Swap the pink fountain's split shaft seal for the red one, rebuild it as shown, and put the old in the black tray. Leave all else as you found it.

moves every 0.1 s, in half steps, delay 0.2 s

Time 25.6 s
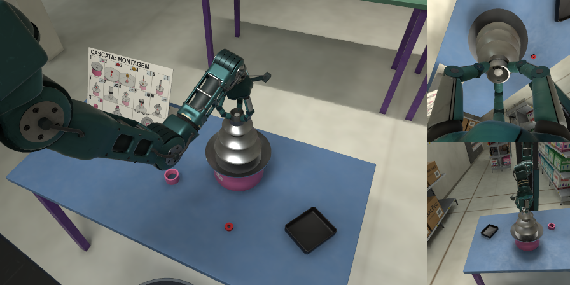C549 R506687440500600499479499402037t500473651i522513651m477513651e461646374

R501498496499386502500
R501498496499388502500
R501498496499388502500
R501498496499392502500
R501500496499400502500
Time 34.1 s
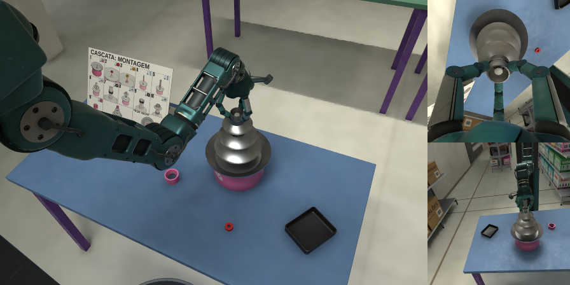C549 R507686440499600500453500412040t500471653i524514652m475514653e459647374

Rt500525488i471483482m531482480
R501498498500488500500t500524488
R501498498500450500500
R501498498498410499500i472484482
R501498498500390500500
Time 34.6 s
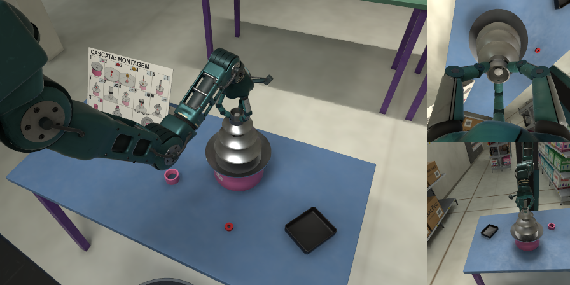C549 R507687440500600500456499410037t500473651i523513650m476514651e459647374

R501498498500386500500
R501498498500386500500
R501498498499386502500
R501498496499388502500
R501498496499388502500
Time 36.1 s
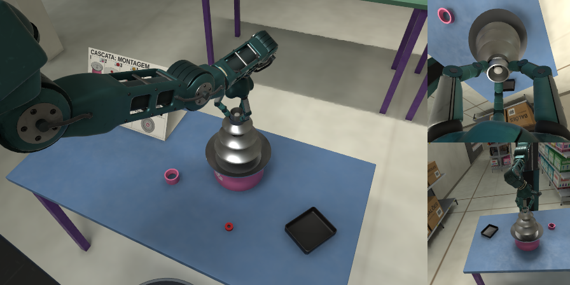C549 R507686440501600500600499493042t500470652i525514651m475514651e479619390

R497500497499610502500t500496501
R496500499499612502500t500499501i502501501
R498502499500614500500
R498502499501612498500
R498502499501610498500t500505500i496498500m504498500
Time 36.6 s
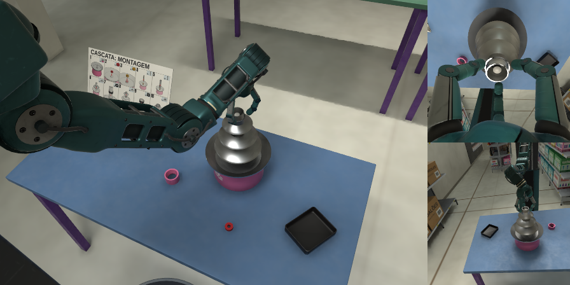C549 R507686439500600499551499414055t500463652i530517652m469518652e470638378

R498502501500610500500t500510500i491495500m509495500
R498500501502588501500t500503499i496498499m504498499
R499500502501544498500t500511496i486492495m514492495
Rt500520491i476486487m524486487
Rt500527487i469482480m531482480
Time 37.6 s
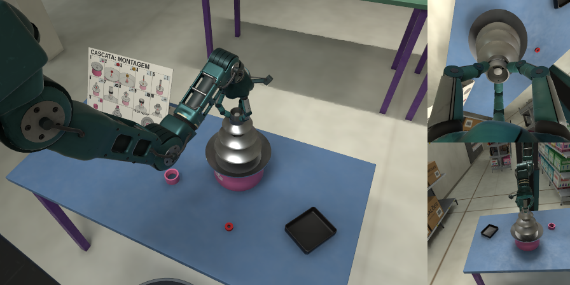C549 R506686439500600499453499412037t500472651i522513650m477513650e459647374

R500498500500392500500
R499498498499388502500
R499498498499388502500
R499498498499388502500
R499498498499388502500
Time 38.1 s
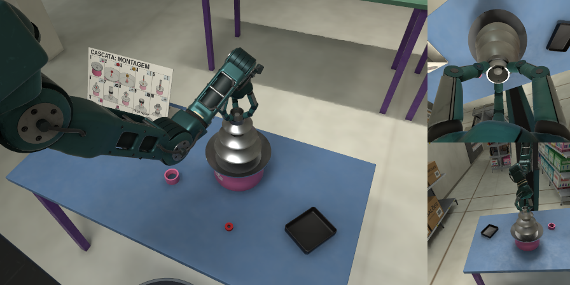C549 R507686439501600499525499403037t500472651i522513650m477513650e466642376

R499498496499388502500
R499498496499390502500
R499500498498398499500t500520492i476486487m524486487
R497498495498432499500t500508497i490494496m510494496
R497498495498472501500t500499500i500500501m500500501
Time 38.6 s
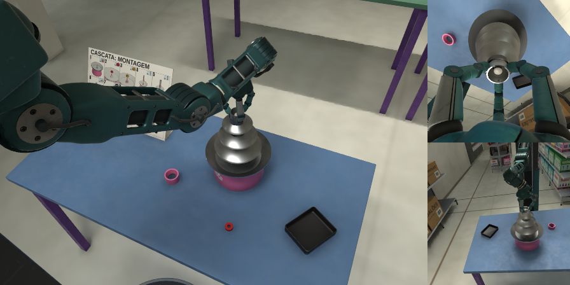C549 R507686440501600501596499471037t500472651i522513650m477513650e477625386

Ri501500500m499501500
R499500496500504500500t500498500m499501500
R499500498500538500500t500498500i501500499m498501499
R501500498500578500500t500496500i501501499m497502500
R501502498500602500500t500497500
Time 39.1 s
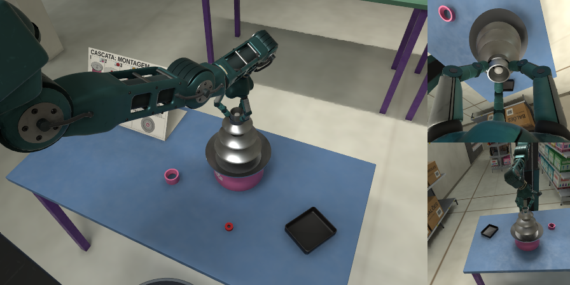C549 R507686439501600500600499501042t500470651i525515652m476514651e480617391

R498500499500610500500t500499500m498501500
R498500499500612500500i503501500m498501500
R498500501502612499500t500499501i504502501m497502501
R498500501502612499500t500498501
R498500501500612500500i502501501
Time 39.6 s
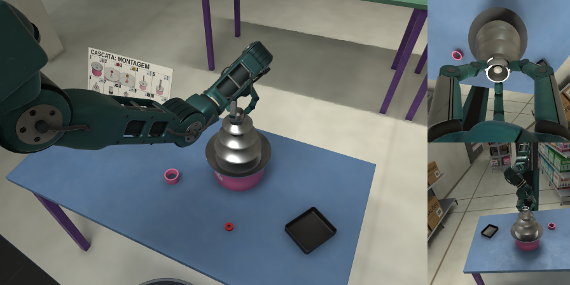C549 R507686439500600499565499424047t500467651i527515651m473516651e472636380

R500500500500612500500t500505501i496498501m504498501
R499500502501610498500t500508501i494496501m506496501
R499500502501578498500t500509498i490494497m510494497
R498500501500534500500t500500499i499499500m501499500
Ri500500501
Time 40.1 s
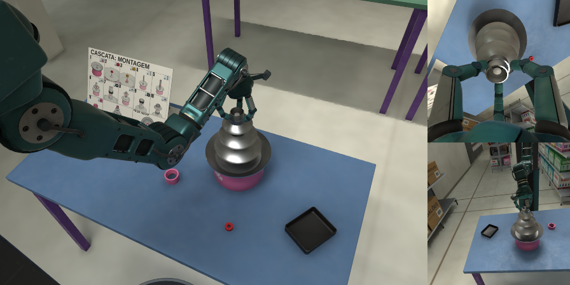C549 R507686439500600499467499406046t500469653i527516652m473516652e461646374

Rt500513496i488493496m513492495
R501500498500498500500t500525491i474485486m527485486
R501500498500466500500t500531485i466480477m535480477
R499500498498422499500
R499500498498396499500m533481478
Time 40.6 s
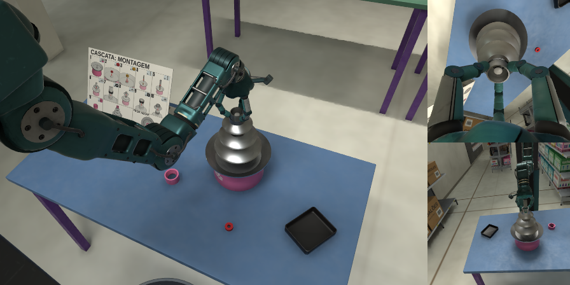C549 R506686439499600500454499411038t500472652i523513652m476514652e459647374

R501500496500388500500t500529486
R501500496501388502500
R501498496499386502500
R501498496499386502500
R501498496499388502500
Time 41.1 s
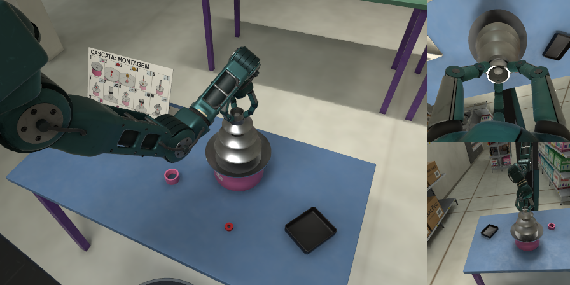C549 R507686440501600499538499408037t500473652i522513651m477513651e468641377

R499498496500390500500
R501498496500394500500
R499498496498418501500t500515494i482490491m518490491
R499498498498460501500t500499500i499500500m500500501
Ri501500500m499500500
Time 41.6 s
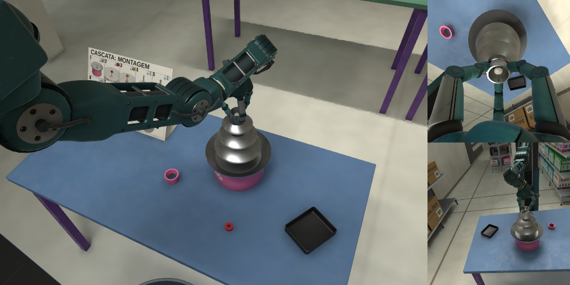C549 R507686440501600501599499484037t500473652i522513652m477513651e478623388

R499498496500496500500t500498500m499501500
R499500498500520500500t500499500i501500500m499501500
R500500500500562500500t500498500i501500500m498501500
R501500498500594500500t500494500i506503500m494503500
R499500498500606500500t500494500
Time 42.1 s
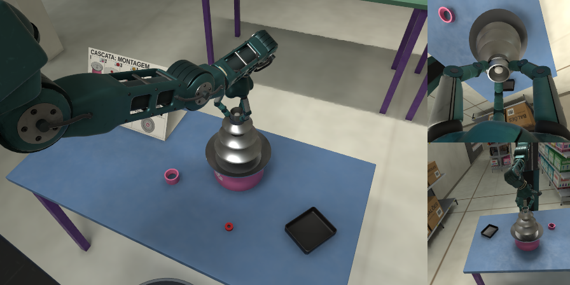C549 R506686440501600500600499496042t500470652i525515652m475514652e479618391

R498500499500610500500
R498500499500612500500m497501500
R498500499500612500500
R498502499500612500500
R500502500501612498500t500504500i496498500m503498500
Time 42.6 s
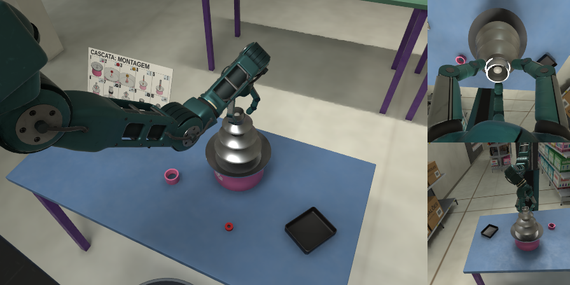C549 R507686439501600499554499416055t500464652i531518652m470518652e470638379

R498500499501610498500t500509500i491495500m508495500
R498500501502594499500t500511500i490494500m509495500
R499500502502552499500t500504499i494496498m506497499
R500500500500516500500t500512495i485491492m515491493
Rt500521489i473484483m527484484
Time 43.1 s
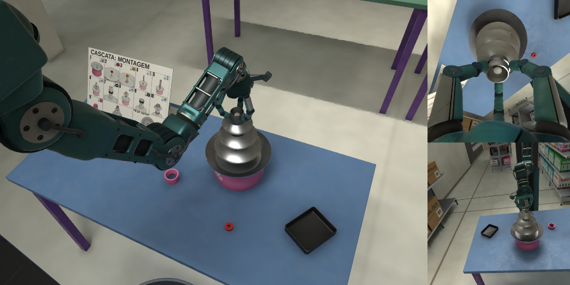C549 R506686439500600500460500408042t500470653i525514653m475515652e460647374

R500500500t500526487i469482480m532482480
Ri471483481
hold
R500496500
hold
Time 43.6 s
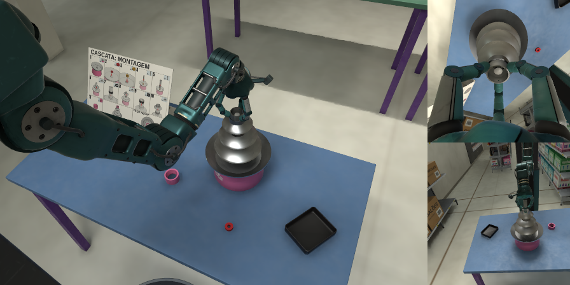C549 R506686439500600500454500411037t500473651i522513651m477514651e459647374

hold
R498496499498454499500
R498496499498408499500
R500496500500390500500
R501496498502388501500
R501496498502388501500
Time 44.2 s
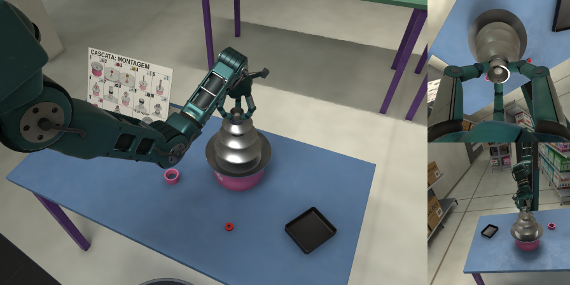C549 R507686439500600498495498400037t500473651i522513651m477513651e462645374

R501498498500388500500
R501498498499390502500
R501498498499390502500
R501498498500392500500
R501498498500398500500t500520491i474485485m526485484
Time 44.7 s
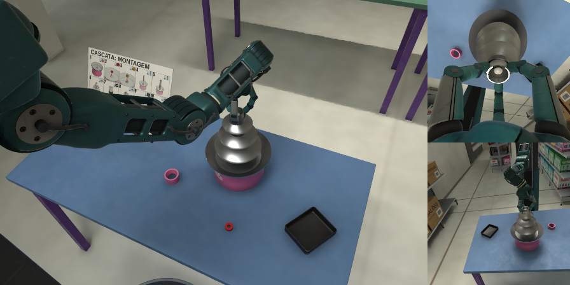C549 R507686440501600500583499444037t500473651i522513651m477513651e474633381

R499498498500432500500t500509497i489493495m512493495
R499496498500472500500t500499500i500500501m500500501
R499496498498494499500i501500500m499500500
R499498498498502499500t500498500i501500500m499501500
R499500498500534500500t500498500i501500499m498501499
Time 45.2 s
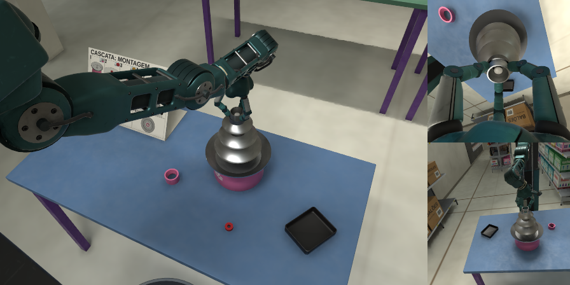C549 R507686440501600500600499502040t500471651i524514652m476514652e480617391

R500500500500574500500t500496500i503501499m496502500
R500500500500598500500t500495501i506503500m495503501
R500500500500608500500m495503501
R499502498502612501500t500497501i504502501
R496500499502612499500
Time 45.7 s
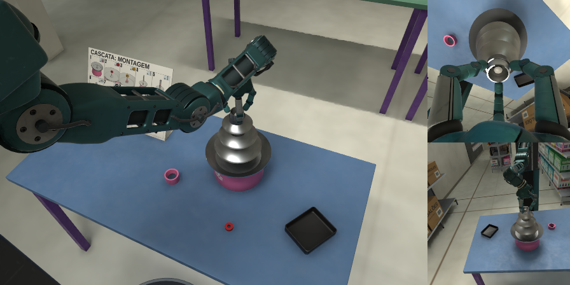C549 R507685440501600499586499449050t500466652i528516651m472516652e476628385

R496500499500612500500
R498500501500612500500
R500500500500612500500t500506500i495497500m505497500
R498500499500612500500t500511500i490494500m510494500
R499500502501582498500t500504499i495497499m505497499
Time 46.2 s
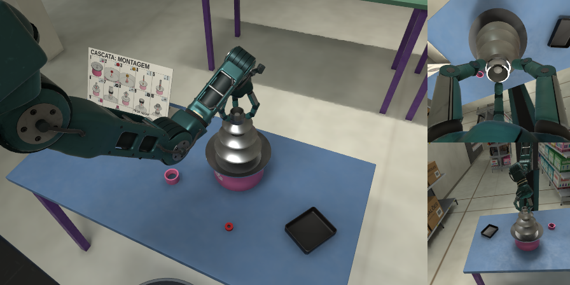C549 R506685439500600499500499400055t500464652i531518652m469518652e465643375

R499500502501538498500t500513495i484491493m516491493
Rt500522490i474485485m526485485
Rt500527487i469482480m532482480
hold
R498498499500478500500i470483482
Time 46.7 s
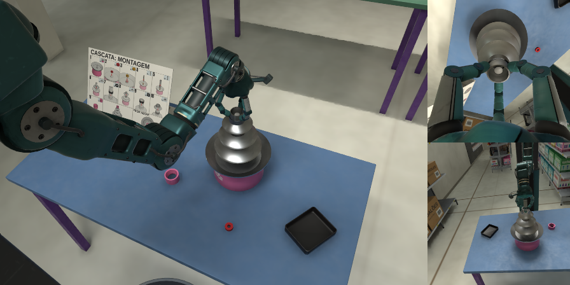C549 R506686440500600500453499412038t500473651i523513651m477513651e459647374

R498498499500444500500
R501498498500420500500
R501498498500414500500
R500498500500414500500
R500498500500414500500
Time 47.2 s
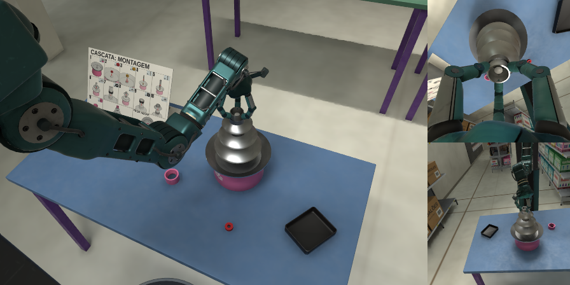C549 R506686439500600499494499400037t500473651i523513651m477513651e462645374

R500498500500414500500
R500498500500414500500
R501494498499436502500
R501490498499470502500
R502486499
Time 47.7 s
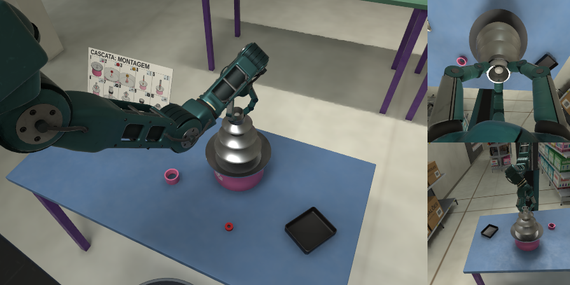C549 R506686440501600500567499426037t500473651i523513651m477513651e471637379

R500482500
R498484499
R498490499
R500492500
hold
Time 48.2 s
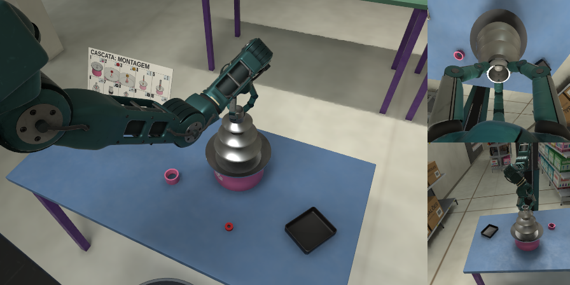C549 R506683439500600500572500430037t500473651i523513651m477513651e473635381

hold
R499494498500528500500
R499494498501572498500
R499496498501572498500
R498496499500538500500
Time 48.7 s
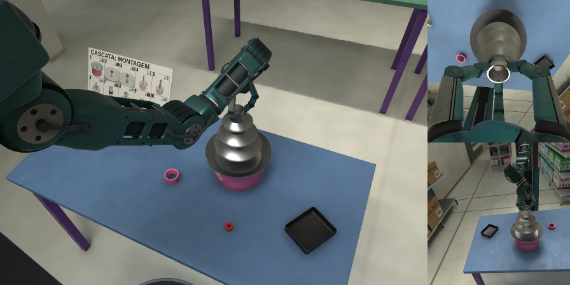C549 R507683439500600499560499420037t500473651i523513651m477513651e472636380

hold
hold
hold
hold
R498482499
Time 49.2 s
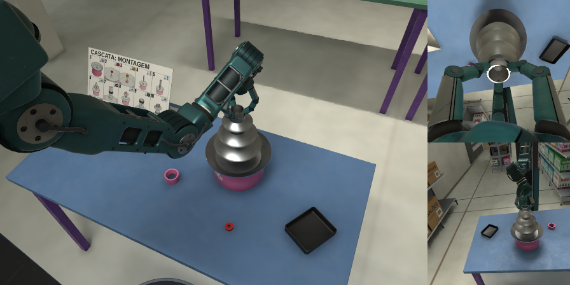C549 R507683440500600499538499407037t500473651i523513651m477513651e469640377

R498470499
R498458499501504498500
R498450499500510500500
R498436501500520500500
R500424500500532500500
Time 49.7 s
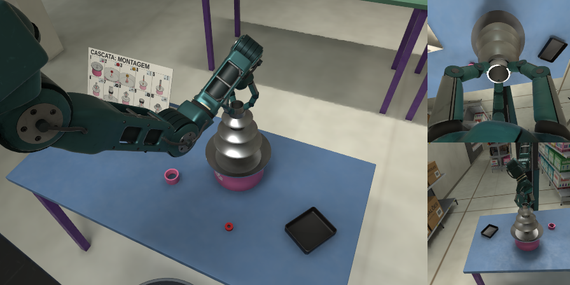C549 R506677440501600499536499407037t500473651i523513651m477513651e469639378

R499418498500538500500
R499416498500538500500
R499420498500538500500
R498422499500538500500
R498420499500536500500
